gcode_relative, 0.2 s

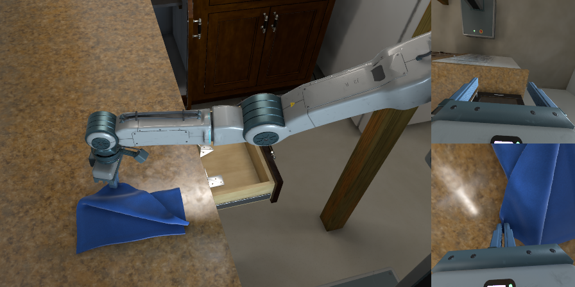R 756 -425 189, 1 0 -100, 39 92 0, 4. L 450 379 524, 0 0 -100, 0 100 0, 110. Camera 722 227 1143, -21 -59 -78, -96 27 6

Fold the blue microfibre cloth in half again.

T1 G91 G1 X4.6 Y7.8 Z17.5 A0.0 B0.0 C1.0 S2.3
